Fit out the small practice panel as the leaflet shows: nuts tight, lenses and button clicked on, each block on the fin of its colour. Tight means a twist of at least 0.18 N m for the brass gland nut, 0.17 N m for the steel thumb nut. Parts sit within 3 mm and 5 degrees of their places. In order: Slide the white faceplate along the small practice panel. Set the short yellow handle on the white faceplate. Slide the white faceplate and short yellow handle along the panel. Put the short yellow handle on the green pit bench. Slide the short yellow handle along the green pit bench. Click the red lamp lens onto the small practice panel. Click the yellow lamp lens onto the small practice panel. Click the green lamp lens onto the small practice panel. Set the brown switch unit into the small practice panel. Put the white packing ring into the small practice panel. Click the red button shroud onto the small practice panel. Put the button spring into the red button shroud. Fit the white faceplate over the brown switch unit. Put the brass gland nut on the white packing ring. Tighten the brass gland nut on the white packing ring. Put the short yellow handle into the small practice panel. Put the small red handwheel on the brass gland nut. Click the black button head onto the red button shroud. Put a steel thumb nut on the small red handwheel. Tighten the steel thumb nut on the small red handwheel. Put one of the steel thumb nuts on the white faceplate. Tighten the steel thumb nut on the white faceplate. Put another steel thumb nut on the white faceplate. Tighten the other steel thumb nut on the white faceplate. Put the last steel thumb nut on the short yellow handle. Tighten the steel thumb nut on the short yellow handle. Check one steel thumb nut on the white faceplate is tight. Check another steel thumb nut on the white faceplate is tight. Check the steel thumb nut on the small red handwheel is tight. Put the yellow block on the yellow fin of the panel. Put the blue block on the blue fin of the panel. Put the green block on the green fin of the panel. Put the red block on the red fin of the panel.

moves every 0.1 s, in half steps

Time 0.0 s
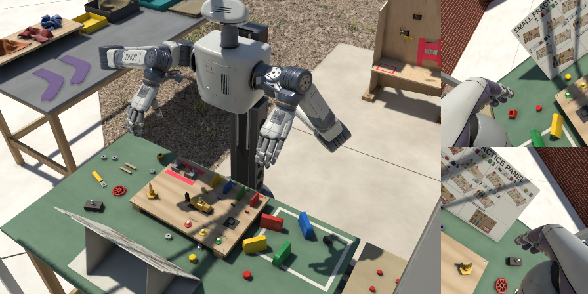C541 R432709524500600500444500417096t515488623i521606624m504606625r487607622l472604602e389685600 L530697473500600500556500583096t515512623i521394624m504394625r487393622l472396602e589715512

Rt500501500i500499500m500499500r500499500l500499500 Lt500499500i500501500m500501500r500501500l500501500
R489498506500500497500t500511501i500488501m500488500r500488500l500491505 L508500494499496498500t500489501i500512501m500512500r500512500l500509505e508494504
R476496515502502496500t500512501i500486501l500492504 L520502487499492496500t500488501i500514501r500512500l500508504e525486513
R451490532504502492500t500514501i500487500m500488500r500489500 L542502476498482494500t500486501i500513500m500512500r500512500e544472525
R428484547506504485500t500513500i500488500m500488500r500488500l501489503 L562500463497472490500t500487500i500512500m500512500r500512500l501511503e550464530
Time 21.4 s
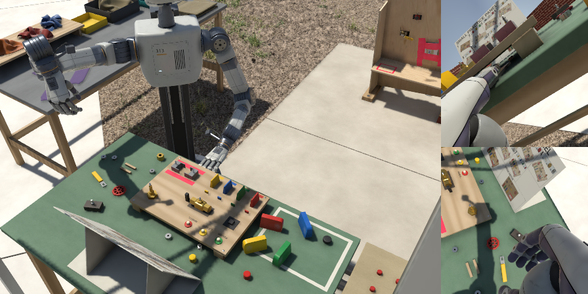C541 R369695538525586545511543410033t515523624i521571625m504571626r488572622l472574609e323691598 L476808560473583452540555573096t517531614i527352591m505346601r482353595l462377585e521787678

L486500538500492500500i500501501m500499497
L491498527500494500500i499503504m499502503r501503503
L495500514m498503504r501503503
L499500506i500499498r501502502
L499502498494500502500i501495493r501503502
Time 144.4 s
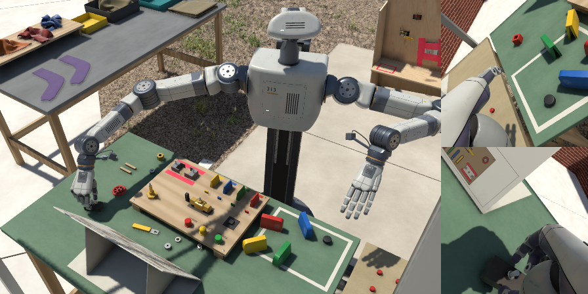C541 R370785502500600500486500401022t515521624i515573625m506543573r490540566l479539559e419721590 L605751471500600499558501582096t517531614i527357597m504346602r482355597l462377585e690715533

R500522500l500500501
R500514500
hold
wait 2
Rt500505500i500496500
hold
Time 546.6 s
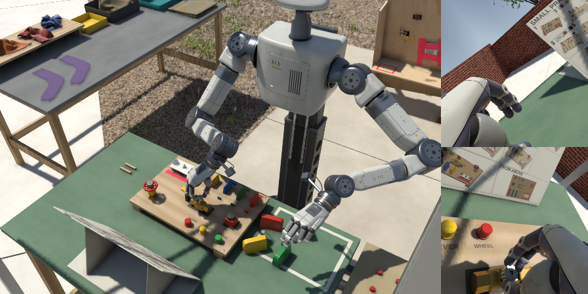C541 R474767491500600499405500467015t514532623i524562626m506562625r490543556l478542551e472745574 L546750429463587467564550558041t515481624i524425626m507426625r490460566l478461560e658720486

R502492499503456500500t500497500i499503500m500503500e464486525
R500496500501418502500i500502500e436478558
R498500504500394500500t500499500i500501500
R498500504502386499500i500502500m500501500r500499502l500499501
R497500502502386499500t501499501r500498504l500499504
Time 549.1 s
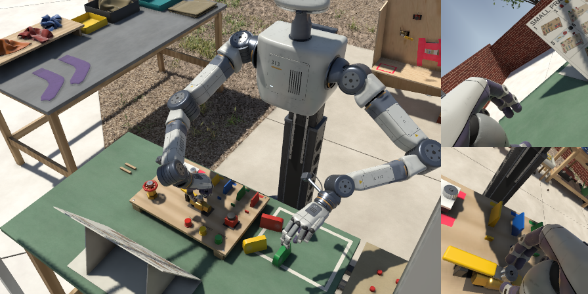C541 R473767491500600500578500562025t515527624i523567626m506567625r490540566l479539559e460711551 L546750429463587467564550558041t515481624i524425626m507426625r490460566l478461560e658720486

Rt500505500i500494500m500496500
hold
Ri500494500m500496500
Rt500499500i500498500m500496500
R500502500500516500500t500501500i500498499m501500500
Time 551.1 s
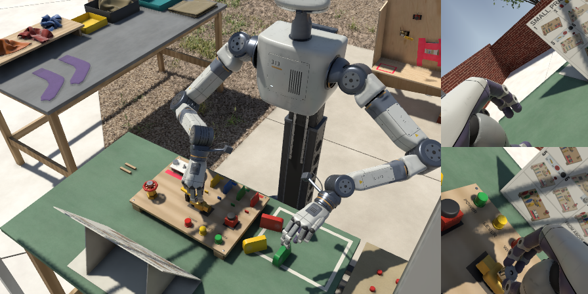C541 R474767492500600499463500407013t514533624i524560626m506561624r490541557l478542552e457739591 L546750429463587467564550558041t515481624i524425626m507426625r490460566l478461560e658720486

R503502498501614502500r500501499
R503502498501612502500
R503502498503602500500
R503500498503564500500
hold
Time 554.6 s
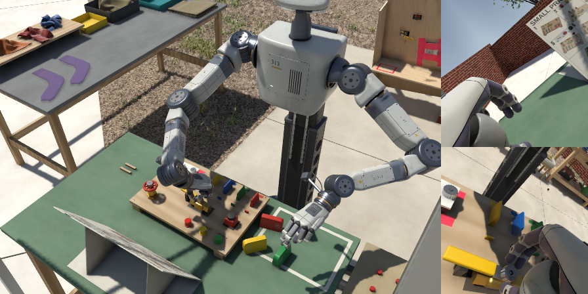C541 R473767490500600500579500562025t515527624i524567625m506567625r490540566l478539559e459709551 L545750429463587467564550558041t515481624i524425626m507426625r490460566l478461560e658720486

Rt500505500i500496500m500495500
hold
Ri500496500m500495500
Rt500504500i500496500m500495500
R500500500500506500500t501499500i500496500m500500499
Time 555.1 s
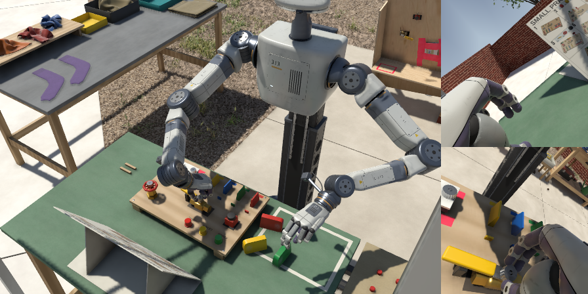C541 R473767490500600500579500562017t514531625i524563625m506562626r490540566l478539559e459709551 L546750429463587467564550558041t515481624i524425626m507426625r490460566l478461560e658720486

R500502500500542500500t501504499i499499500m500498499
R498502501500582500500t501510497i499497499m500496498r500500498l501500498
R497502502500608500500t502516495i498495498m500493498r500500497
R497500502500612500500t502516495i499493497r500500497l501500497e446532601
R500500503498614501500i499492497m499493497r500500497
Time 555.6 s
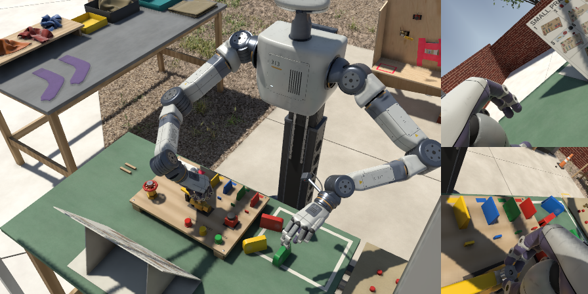C541 R473767491500600501600500501014t514533624i524562625m507562625r490540563l479539557e451715566 L545750429463587467564550558041t515481624i524425626m507426625r490460566l478461560e658720486

R501500502498612501500t503514496m499492497r500500497l501500498
R501500502497612500500r500500497l500500498
R501500502497608500500t504514496i498493498r500500497l500500498e474508588
R504502502497606500500e490520573
R504502502497606500500t506513496r500501497l500501498e519558558
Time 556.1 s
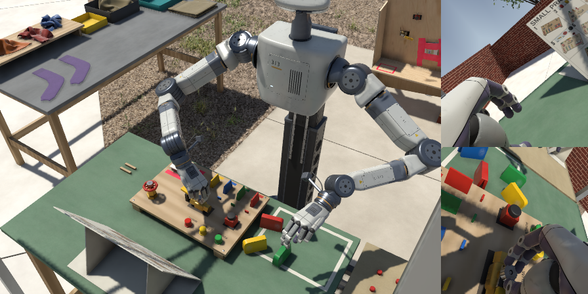C541 R473767492499600501560501420012t512534624i524562625m506560625r490540559l479539554e443720589 L546750429463587467564550558041t515481624i524425626m507426625r490460566l478461560e658720486

R504502502499608498500e543582540
R503502500500612500500
R504502499500614500500i498492498r499501499l500501499
R504500499500614503500
R504500499500614503500
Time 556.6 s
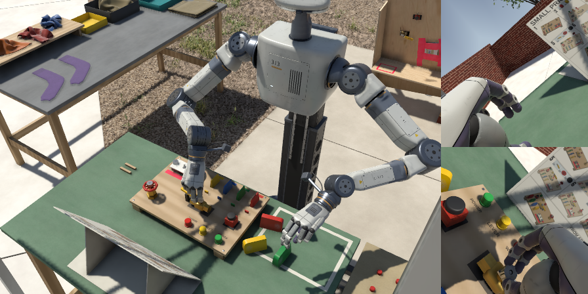C541 R473767492500600500471500404013t514534624i524562625m505560625r490541557l478541552e454736592 L546750429463587467564550558041t515481624i524425626m507426625r490460566l478461560e658720486

R503502498501614502500i498491497r500501499l500501499
R503502498500614500500
R502502496501612502500
R502502496501580502500
hold
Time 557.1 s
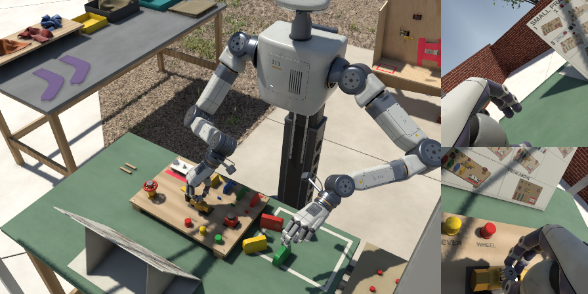C541 R474767492500600499407500463013t514533624i524562625m505560625r490542556l478542551e471745576 L546750429463587467564550558041t515481624i524425626m507426625r490460566l478461560e658720486

R502500499
hold
hold
Rt503509498i499496499m500497499
R502498499t501502500i500499500m500499500
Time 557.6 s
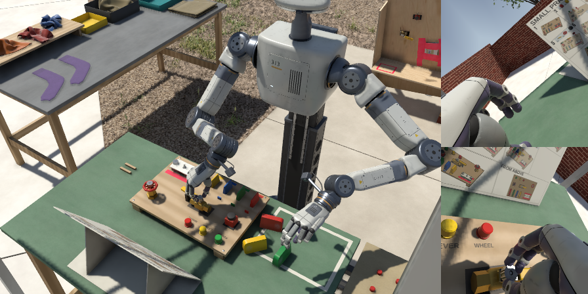C541 R474767491500600500406500466013t513533624i524562625m506560625r490542556l478542551e472745575 L546750429463587467564550558041t515481624i524425626m507426625r490460566l478461560e658720486

R500494497t500498500i500502500m500502500
R500492497501494502500t500496500i500504500m500504500
R500494500500458500500t500496500m500504500
R501498502500418500500i500502500e439482562
R498500504500392500500
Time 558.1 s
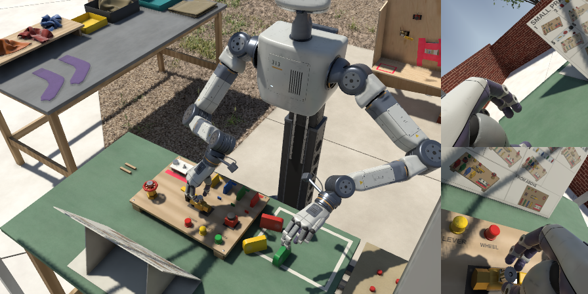C541 R474766491499600500418500443022t513528624i524566625m506565625r490542556l478542551e467744580 L546751429463587467564550558041t515481624i524425626m507426625r490460566l478461560e658720486

R498500504500388500500t501499500m500501500r500499502l500499501
R497500502502386499500m500502500r500497503l501498505
R498498501500388497500t502499500i500501500m501502500r500499506l500499503
R497498500499388498500r500499504l501499505
R497500500498390497500r500500503l501499504
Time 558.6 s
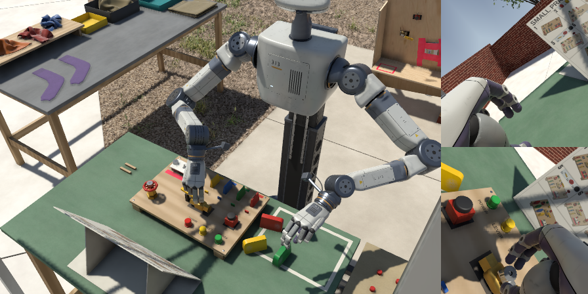C541 R474766492499600501499501400025t514527624i524566625m506567625r490540561l478540555e451733593 L546750429463587467564550558041t515481624i524425626m507426625r490460566l478461560e658720486

R497500500499392498500r500500502
R496498498500394497500r500500502l500500502
R499500498500390497500r500500502l500500502
R500500497500390497500r500500502
R500500497500388497500r500500502
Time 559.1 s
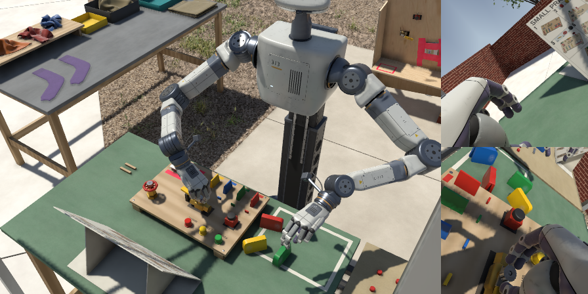C541 R473766492499600500580501439025t515527624i524567625m507567625r490540565l479539560e447724584 L546750429463587467564550558041t515481624i524425626m507426625r490460566l478461560e658720486

R500500497500386497500
R500500497502386499500
R500500497500386500500
R500498497500386500500
R502498499503388500500e547446407
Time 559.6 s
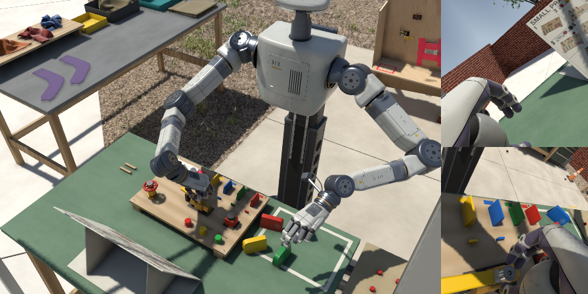C541 R473766490501600499595500532025t515527624i524567625m507567625r490540566l479539560e456716559 L546750429463587467564550558041t515481624i524425626m507426625r490460566l478461560e658720486

R502502499504422502500
R500506500
R498510501501492502500
hold
hold
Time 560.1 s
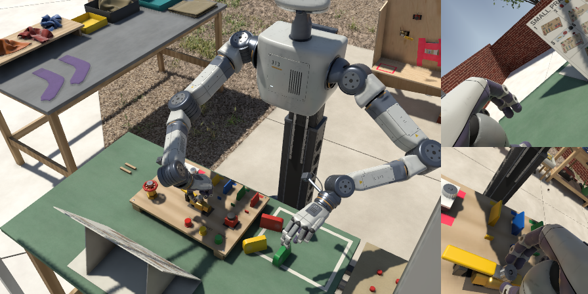C541 R473767490500600500578500562025t515527624i524567625m507567625r490540566l479539560e461711551 L546750429463587467564550558041t515481624i524425626m507426625r490460566l478461560e658720486

R500500500
hold
Rt500504500i500495500m500495500
hold
Rt500504500i500495500m500495500
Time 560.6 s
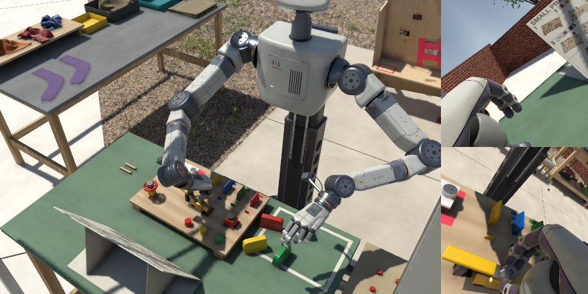C541 R473767490500600500578500562019t515530624i524564625m507564625r490540566l479539560e461711551 L546750429463587467564550558041t515481624i524425626m507426625r490460566l478461560e658720486

Rt500504500i499500500m500499500
Rt500500499i500499500m500499500
Rt500506498i499496499m500496498r500500499l500500499
Rt501511497i499492498m499493497r500500497l500500497
Rt501514496i499491497m499491496l501500497
R500500500500516500500r500500497e488498511
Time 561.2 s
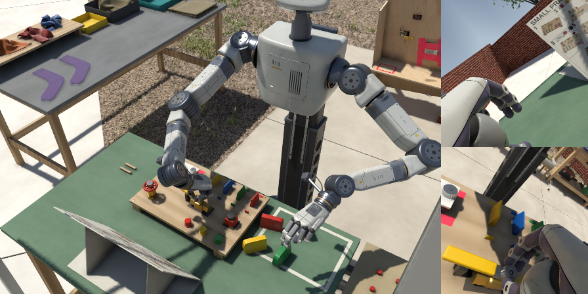C541 R473767490500600501579500562014t515532624i524562625m506562625r490540563l479539557e461711551 L546750429463587467564550558041t515481624i524425626m507426625r490460566l478461560e658720486

R500500500500556500500t501514496m500492497r500500497l501501498
R498500501498592501500l501500498
R500500503497608500500m500494498r500500497l500500498
R500500503499612498500r500500497l500500498e450534603
R500500503499614498500
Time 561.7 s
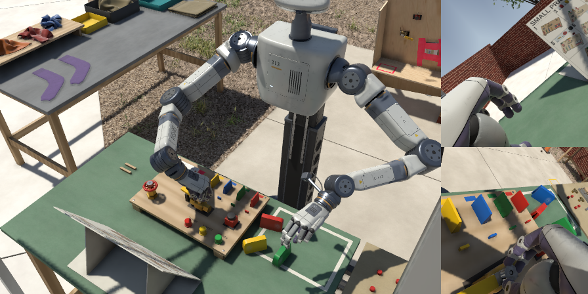C541 R473767491500600500599500486013t513533624i525561625m506561625r490540559l479540554e451717568 L546750429463587467564550558041t515481624i524425626m507426625r490460566l478461560e658720486

R500500503500612500500t504514496i498493498r500501498l500501498
R501500504498614501500
R502500503497614500500
R504502502497610500500t508512497i498492498m500492497r499501499l500501498e505540569
R503502500499608498500e527560549
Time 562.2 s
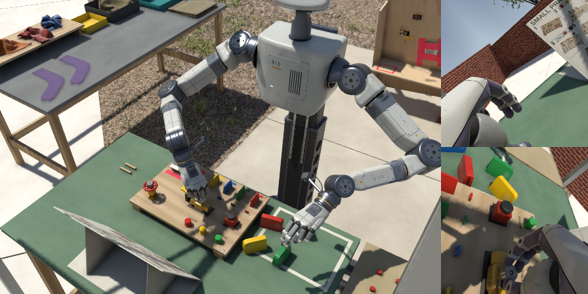C541 R473767492500600500547500412012t512534624i524561625m506561625r490541557l478541552e445723590 L546750429463587467564550558041t515481624i524425626m507426625r490460566l478461560e658720486

R503502500500608500500
R503502500500608500500t506512496i498492497r500501499
R506502501500610503500
R506502501500614503500
R504502499501614502500
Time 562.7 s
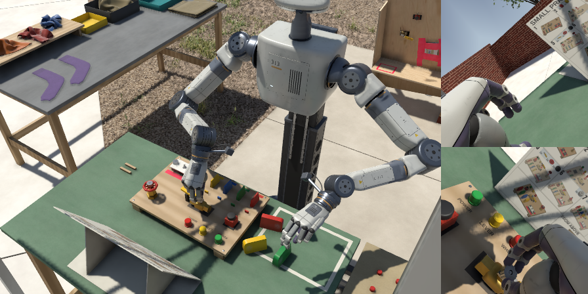C541 R473767492500600500456500410013t515533624i525561625m506560625r490542556l478542551e455737591 L545750429463587467565550558041t515481624i524425626m507426625r490460566l478461560e658720486

R506500498500614500500
R506500498501614502500
R504500499501604502500
R504500499501568502500
Rm500494497r500501499
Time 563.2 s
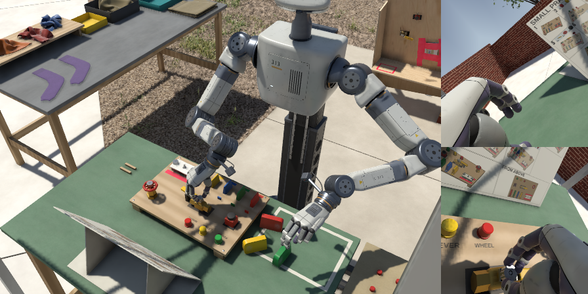C541 R474767492500600499406499467013t515533624i524561625m506561625r490542556l478542551e472745576 L546751429463587467564550558041t515481624i524425626m507426625r490460566l478461560e658720486

hold
R503500500503500500500
hold
hold
Rt502506499i499496499m500497499
R502498499t500499500i500501500m500501500
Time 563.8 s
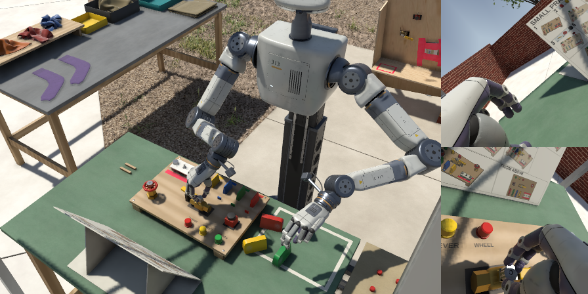C541 R474767492499600500406499467014t514533624i525562625m506561625r490543556l478542551e472745575 L546750429463587467564550558041t515481624i524425626m507426625r490460566l478461560e658720486

R502496499t500497500i500502500m500502500
R502492499t500496500i500504500m500504500
R500492500500474500500t500496500m500503500
R500496500500432500500t500498500e446484548
R498500504500400500500m500501500
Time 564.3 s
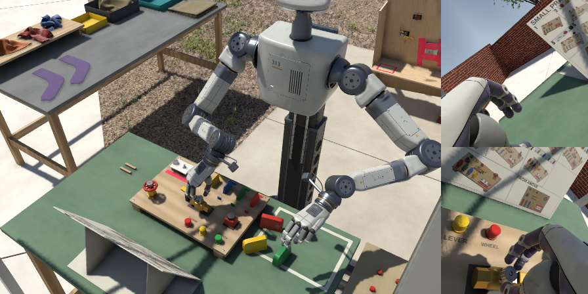C541 R474766491499600500419500441022t514528624i525566626m506565626r490543556l478542551e468744578 L546751429463587467564550558041t515481624i524425626m507426625r490460566l478461560e658720486

R498500504500388500500
R498500501499386498500i500501500r500499504l500499503
R500500500500388497500t501499501i499501500
R497498500500390497500r500498507l501498506
R497498500499390498500r500500504l500499503
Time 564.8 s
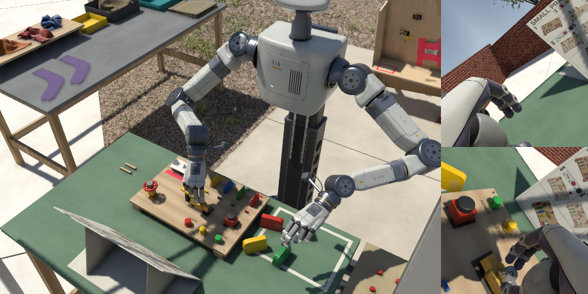C541 R474766492499600501501501400024t515527625i524567626m506566626r490541561l478540556e452734593 L546750429463587467564550558041t515481624i524425626m507426625r490460566l478461560e658720486

R494498499499392498500r500500503l500500503
R496500498499392498500r500500502l500500502
R496500498500392497500r500500502
R499500498500390497500r500500502l501500502
R498500497500388497500
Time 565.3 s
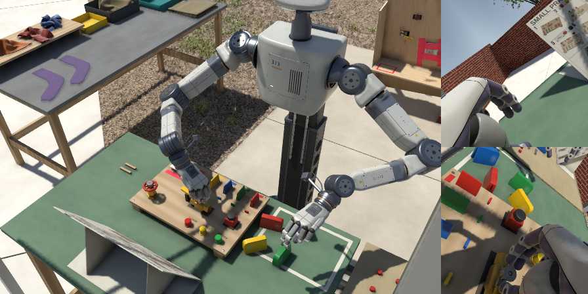C541 R473766492499600500581501441024t516527625i524567626m506566626r490541565l479540559e447724585 L546750429463587467564550558041t515481624i524425626m507426625r490460566l478461560e658720486

R498500497500386497500r500499501l500500501
R500500497502386499500r500499501l500499501
R500500497500386500500
R500500497500386500500
R502498499503388500500e548450401
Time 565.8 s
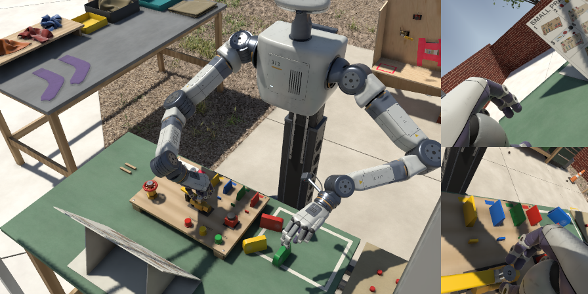C541 R473766491501600499594500533024t515527625i524567626m506566626r490540566l479539560e455717561 L546750429463587467564550558041t515481624i524425626m507426625r490460566l478461560e658720486

R502500499503406500500e539448423
R500504500503448500500
R497508502501482502500
hold
hold
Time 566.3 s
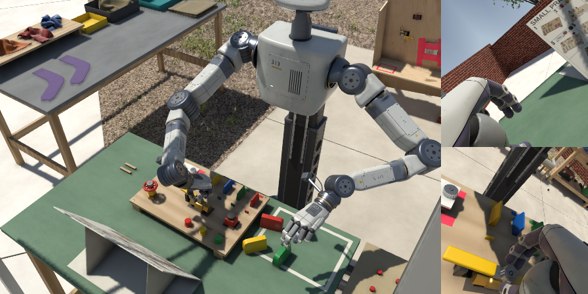C541 R473767491500600500578500562024t515527625i524567626m506566626r490540566l479539560e460711551 L546750429463587467564550558041t515481624i524425626m507426625r490460566l478461560e658720486

hold
hold
Rt500506500i500494500m500495500
Rm500494500
Rt500506500i500494500m500494500
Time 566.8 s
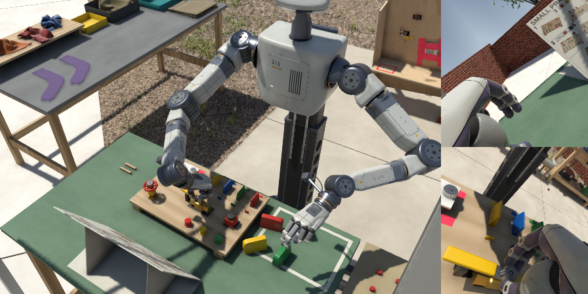C541 R473767491500600500578500562017t515531625i524563626m506563626r490540566l479539560e460711551 L546750429463587467564550558041t515481624i524425626m507426625r490460566l478461560e658720486

Rt500502499i500498499m500499499
Rt500508498i499496499m500496498r500500499l500500499
Rt501514496i499494498m500494497r500500497l501500497
R500500500500504500500t501518494i499492497m500492496
R500500500500538500500t501517494r500500497l501501497
R500500500500580500500i498491497m499491496r500500497l501501497
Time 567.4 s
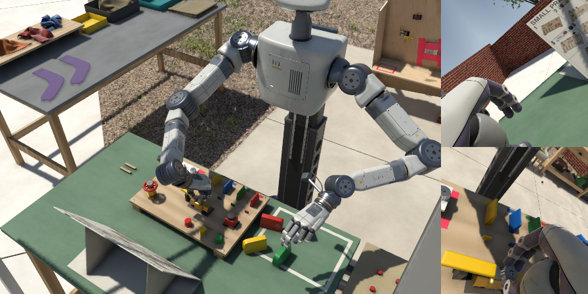C541 R473767491500600500587500549014t515533624i524561625m507563625r490540562l479539556e459711553 L546751429463587467564550558041t515481624i524425626m507426625r490460566l478461560e658720486

R500500500500606500500t501514496i498493498m499492497e449534589
R500500500500612500500t501511497i499494499m499493498r500500497l500500498
R502500499500614500500l500500498
R502500499497612500500t501513496i499493498m500492497r500501497l500500498e460526606
R501502502497614500500l500501498
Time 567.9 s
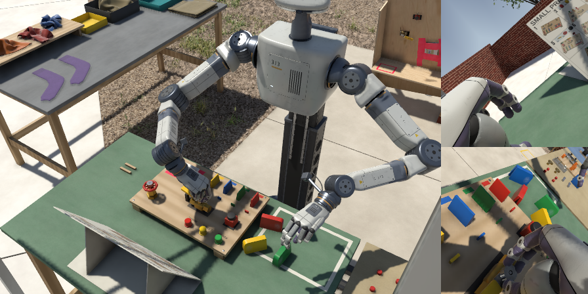C541 R473767491499600500590501457013t510533624i525561626m506561625r491540558l479540553e448719576 L546750429463587467564550558041t515481624i524425626m507426625r490460566l478461560e658720486

R502502503499612498500t506515496m500494498
R504502502499612498500t509515495i497492497r499501499l500501499e495530576
R504502502499608498500t510515495i497491497m500493497r499501499l500501499e519556558
R506502501500608500500
R506502501500608500500t510515496i498490497r500501499e536558518
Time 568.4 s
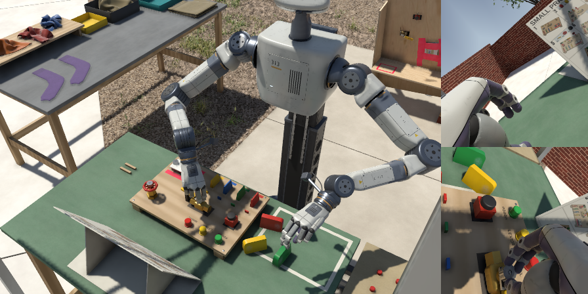C541 R473767492500600500519500402011t511535623i524562626m506560625r490542557l478541551e447728593 L545750429463587467565550558041t515481624i524425626m507426625r490460566l478461560e658720486

R507502500500610500500
R509502498500612500500
R510502497500614500500
R510502497501616502500t508516495i498489496m500495498r500501499
R509502496501614502500
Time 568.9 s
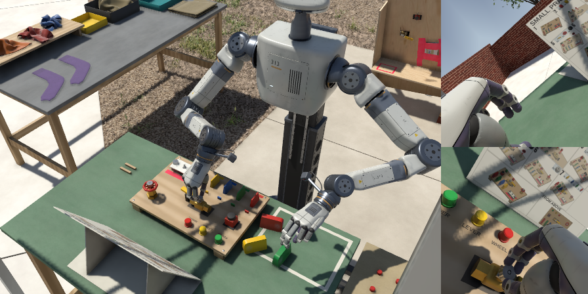C541 R473767492500600499431499428012t514533624i524562626m506559625r490543556l478541551e460741587 L545750429463587467565550558041t515481624i524425626m507426625r490460566l478461560e658720486

R508502494503612500500e579528412
R508502494501582502500
R508500494501542502500
Rt511517494
R504502495
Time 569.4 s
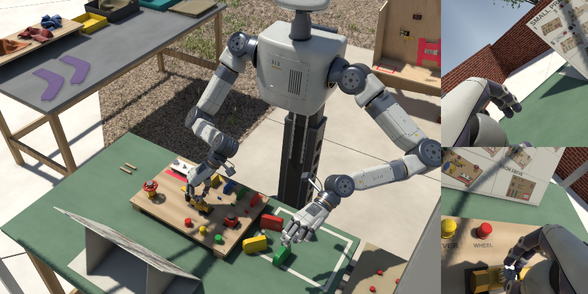C541 R474767492499600499406499467013t512533624i525561625m507561625r490543556l478541551e472745575 L545750429463587467565550558041t515481624i524425626m507426625r490460566l478461560e658720486

hold
Rt508511497i498493498m499495498
R504500495t502503500i500498500m500499500
R502498496t500499500i500502500m500502500
R502494496t501497500i500504500m500504500
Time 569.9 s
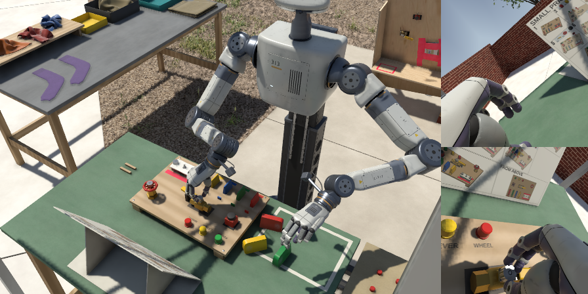C541 R474767492499600499406499467015t510532624i525563626m507561625r490543556l478541551e472745575 L546750429463587467564550558041t515481624i524425626m507426625r490460566l478461560e658720486

R502492496502488499500t502494500i500506500m500507500r500499501l500500501
R502494499503452500500t503494500i499504500m500506500r500498504l500500503
R500500503503416500500t503497500m500503500l500499503
R498502504502396499500i499500500m499500500r500499507l501498505e427470573
R498502504502394499500m500499500l500499503
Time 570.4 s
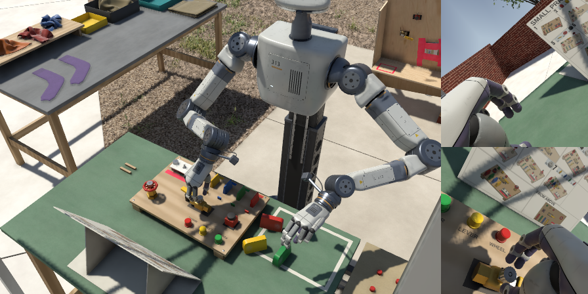C541 R474766491499600500438500422026t514526624i524567626m506568625r490541562l478540556e463742584 L546750429463587467564550558041t515481624i524425626m507426625r490460566l478461560e658720486

R497500502500392500500m500499500l500500503
R500500500500390500500r500500502l500500502
R498502501500390497500r500500502
R498502501500404497500
R497508500499442498500l500500501
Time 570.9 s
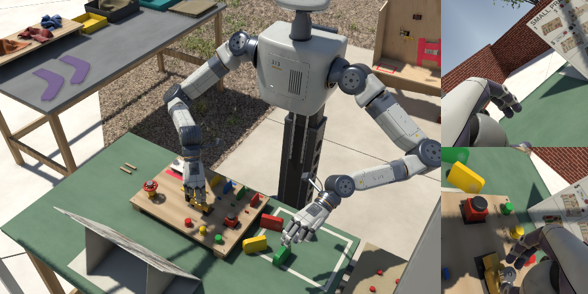C541 R474766492499600500519500402026t515526624i524567626m506567625r490541566l478540558e449730594 L546750429463587467564550558041t515481624i524425626m507426625r490460566l478461560e658720486

R500512500499476498500
hold
Rl501499501
hold
hold
Rt500505500i500494500m500495500
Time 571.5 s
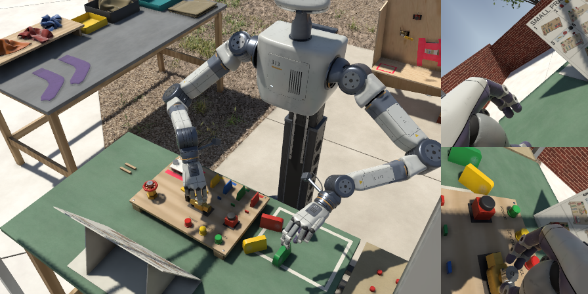C541 R474767492500600500524500403025t515527624i524567626m506567625r490541566l479539560e449730594 L546750429463587467564550558041t515481624i524425626m507426625r490460566l478461560e658720486

hold
Rt500505500i500493500m500495500
R500502500t500504500i500493499m500500499
Rt500499500i500493499
Rt500505498i499496498m500496498
Rt501513496i499494498m500491498r500500497l500500498
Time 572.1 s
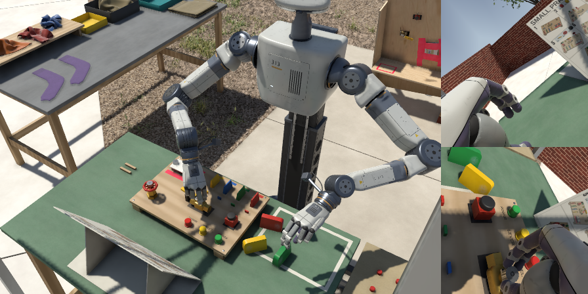C541 R474767492500600500524500403016t515531624i524559626m506564625r490541566l479539560e449730594 L546750429463587467564550558041t515481624i524425626m507426625r490460566l478461560e658720486

Rt502517494i498493497m499490497l501500497
R498500501500512500500t502514496m499492498r500500497
R497500500500546500500m499492497r500500497l501501497
R497502500500580500500t502514496r500500497
R497502500500600500500r500500497l500500498
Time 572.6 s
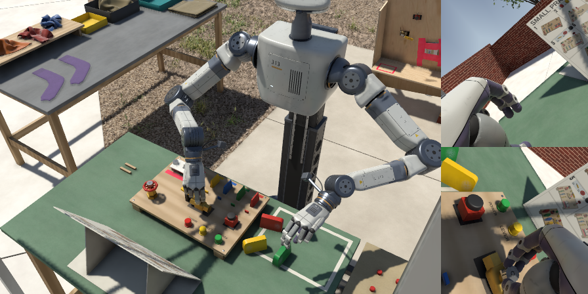C541 R474768492500600500496500400013t514533624i524559625m506562625r490541561l479540555e451733594 L546750429463587467564550558041t515481624i524425626m507426625r490460566l478461560e658720486

R497502500501602502500r500500497l500500498
R497500500501602502500t504515495i498492497l500500498
R497500500501592502500t505517494i498491497m500491496r500501497l500501498
R496500501500558503500t508519494i498491497m500488495l500501498
hold
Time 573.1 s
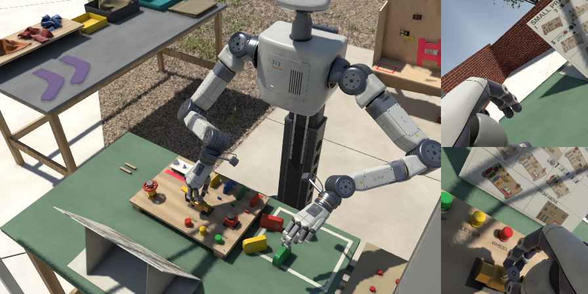C541 R475768491500600500429500430012t510533623i524557625m506563626r491541557l479540552e464743584 L546751429463587467564550558041t515481624i524425626m507426625r490460566l478461560e658720486

Rt510519493r499501499l500501499
hold
R494500502t509518494m499489495
Rt504508498i499497499m500495498
R494498502t499500500i500501500m500501500r501499500
R494494502t499497500i500503500m500503500
